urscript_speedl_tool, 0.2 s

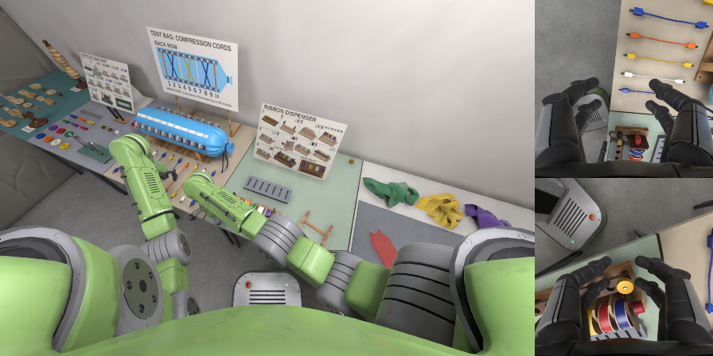R -219 744 284, -1 100 -1, -74 0 67, 31, tips 18 -24 147, 18 23 147, -18 24 147, -18 -30 148. L -417 631 367, -13 99 10, 28 -6 96, 69, tips 18 43 147, 18 -43 147, -18 -43 147, -18 43 147. Base. Head 0 57. Camera 809, 0 84 54, 100 0 0

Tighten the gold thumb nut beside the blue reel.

speedl(in_tool([0.020, -0.004, -0.005, 0.00, 0.00, 0.00]), a=5) # right
rq_move(184) # right
set_thumb([0.000, -0.015, 0.000]) # right
set_index([0.000, 0.013, 0.000]) # right
set_middle([0.000, 0.016, 0.000]) # right
set_ring([0.000, -0.003, 0.001]) # right
speedl(in_tool([0.000, 0.000, 0.000, 0.00, 0.00, 0.00]), a=5) # left
rq_move(114) # left
set_thumb([0.000, 0.000, 0.000]) # left
set_index([0.000, 0.000, 0.000]) # left
set_middle([0.000, 0.000, 0.000]) # left
set_ring([0.000, 0.000, 0.000]) # left
set_base([0.002, -0.001, -0.01])
set_head([0.00, 0.00])
